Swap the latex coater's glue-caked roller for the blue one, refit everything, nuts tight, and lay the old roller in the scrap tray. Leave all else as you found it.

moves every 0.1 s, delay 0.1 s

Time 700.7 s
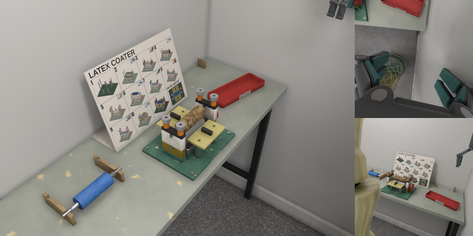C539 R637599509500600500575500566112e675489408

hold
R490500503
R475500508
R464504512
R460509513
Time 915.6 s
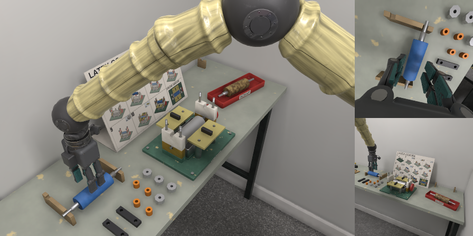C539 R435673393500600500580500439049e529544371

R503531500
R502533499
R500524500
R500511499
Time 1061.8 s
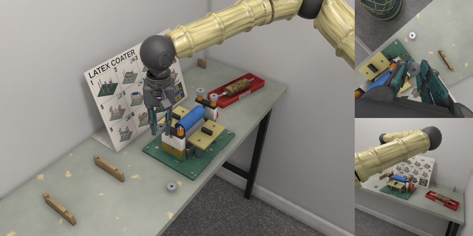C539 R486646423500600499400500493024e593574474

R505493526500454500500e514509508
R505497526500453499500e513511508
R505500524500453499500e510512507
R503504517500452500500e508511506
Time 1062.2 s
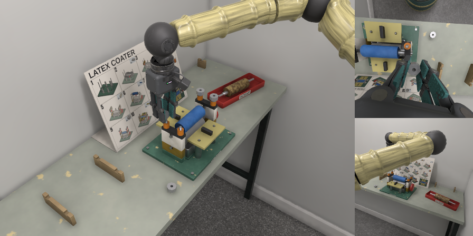C539 R488644433500600500422500437024e599578477

R502508512500452500500e506511505
R501512506501466500500e502510503
R500515502501485500500
R500515500500496500500
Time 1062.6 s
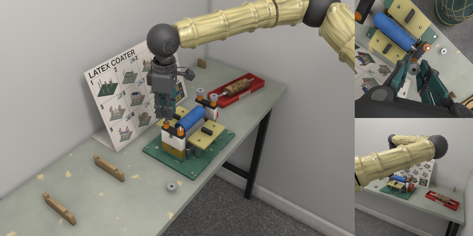C539 R489647439500600500475500403024e601583479

R500512499
R500506499
hold
R499502499
hold
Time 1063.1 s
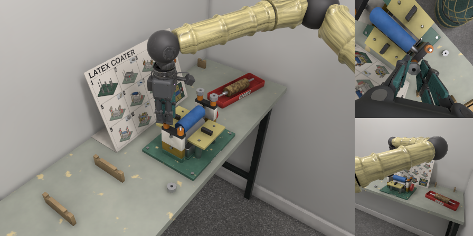C539 R489652439501600500479500402024e601584480

R499502499500501501500
R499502499501517501500
R499502499501538500500e499496499
R499502499500549500500
R499502499500551500500e500496499
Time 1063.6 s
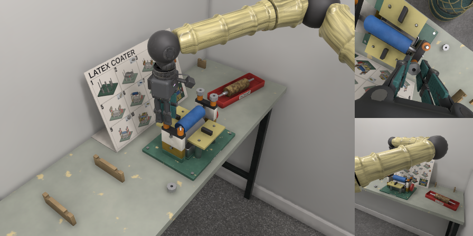C539 R489652439500600500454500411024e601583480

R499502499501552500500
R499502499500552500500e500496499
R499502499500552500500
R500502499501552500500e501495499
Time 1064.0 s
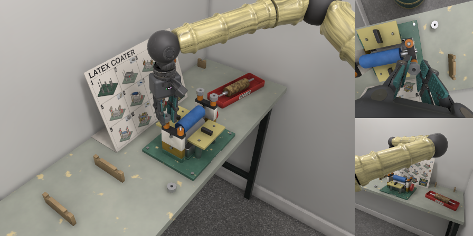C539 R489652439500600499405500468024e601581479

R500502499501552500500
R499502499500552500500e499494498
R499502499500552500500
R500502499501552500500e498493497
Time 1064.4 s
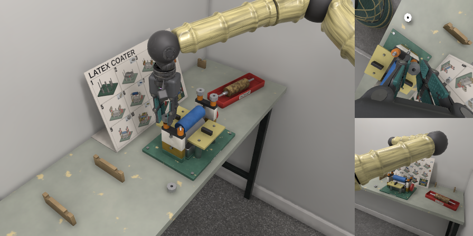C539 R489652439500600500409500542024e601578478

R500502499501552500500
R500502499500552500500e500494498
R500502499500552501500
R500502499501552500500e498493497
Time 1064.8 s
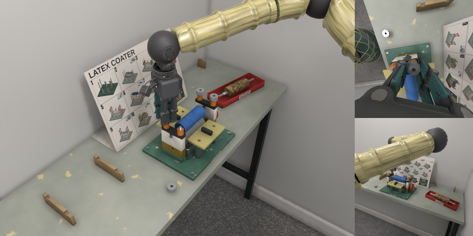C539 R489652439500600500464500593024e601575477

R499502499501552500500
R499502499500552500500e499492497
R500502500500551500500
R500502500501551500500e499491496
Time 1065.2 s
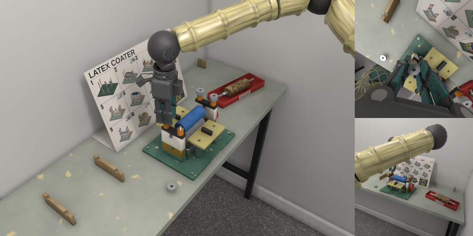C539 R489652439500600500539500592024e601571476

R499502499501552500500
R499502499500552500500e499490496
R500502500500552500500
R500502500501552500500e498490495
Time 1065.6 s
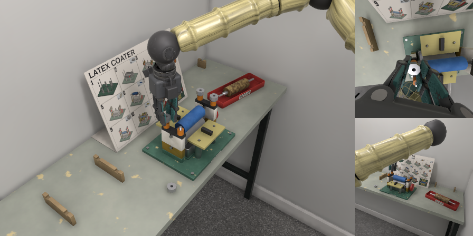C539 R489652439500600500592500539024e600567474

R499502499501553500500
R499502500500554500500e498488494
R500502500500554501500e498488494
R500502500501544500500
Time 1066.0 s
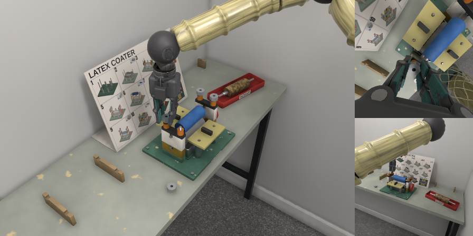C539 R489652439500600500596500472024e599562471

R500502500500523500500
hold
hold
R500502500500499500515
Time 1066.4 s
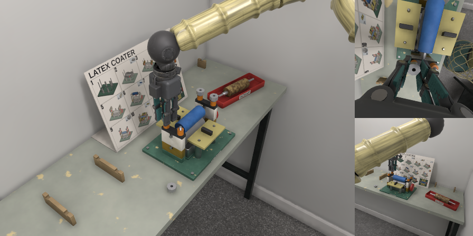C539 R489652439500600500571500430024e599558470

R500502500500494500509e500505502
R500502500500476500500
R500500499500457500500e501512506
R500499499500449500500e502515508
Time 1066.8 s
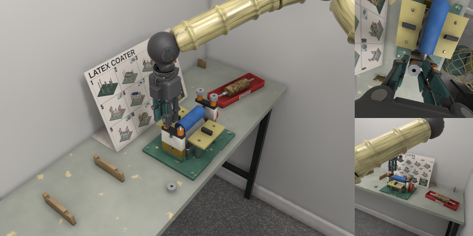C539 R489653439500600500577499436033e599560470

R500500499500447500500
R499499499500447500500e502512506
R500499499500447500500
R500500500500447500500e501512505
